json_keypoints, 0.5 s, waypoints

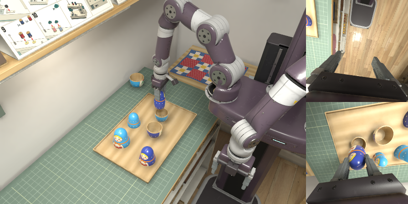R 9 -507 167, 0 0 -100, 100 6 0, 47. L 348 -29 299, 0 0 -100, 0 100 0, 94. Base. Camera 862 0 1071, -60 -39 -69, -55 84 0
{"right": {"points": [9.3, -507.4, 287.2, -24.6, -508.8, 167.3, 42.6, -505.1, 167.1]}, "left": {"points": [348.4, -29.3, 418.6, 348.3, 28.0, 298.8, 348.2, -86.0, 298.5]}, "base": [0.0, 0.0, 0.000]}

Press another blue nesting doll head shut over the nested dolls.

{"right": {"points": [18.8, -490.8, 282.1, -8.3, -501.2, 162.2, 44.8, -479.4, 162.1]}, "left": {"points": [348.3, -29.3, 418.7, 348.0, 28.0, 298.8, 348.0, -86.0, 298.6]}, "base": [0.0, -0.1, 0.000]}
